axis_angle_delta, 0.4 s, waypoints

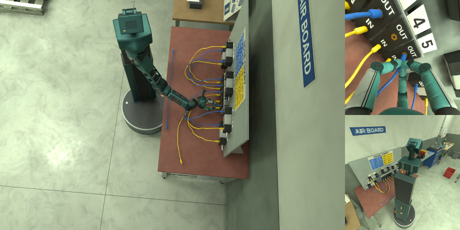R 370 507 111, 31 90 -32, 87 -13 47, 0, tips 0 -10 152, 3 2 149, -9 5 151. Base. Camera 973 -48 2122, -29 10 -95, 25 97 3

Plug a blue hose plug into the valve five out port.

position: 0.2 0.6 0.0; thumb: 0.0 0.6 -0.3; index: -0.2 -0.1 -0.2; middle: 0.6 -0.4 -0.3
base: 0.0 0.0 0.0
